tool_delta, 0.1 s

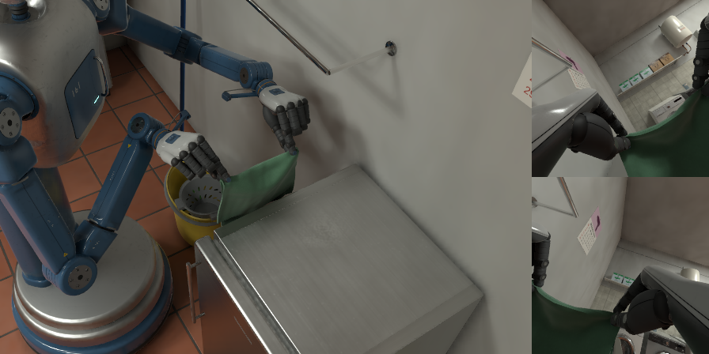R -62 1146 1003, 73 47 -50, 24 -86 -46, 0, tips 21 55 178, 24 76 179, 9 64 89, -14 61 80, -31 59 72. L 121 1151 1120, 33 62 -71, -34 78 53, 0, tips 21 -54 178, 24 -76 179, 9 -64 89, -14 -61 79, -31 -59 72. Camera 2176, 3 75 66, 100 -4 0

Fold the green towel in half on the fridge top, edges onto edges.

R482495544504516497501t503534487i505468487m500499500r499500500l501499501 L495500546491502501500t503468487i505533486m500500500r499500500l501500500
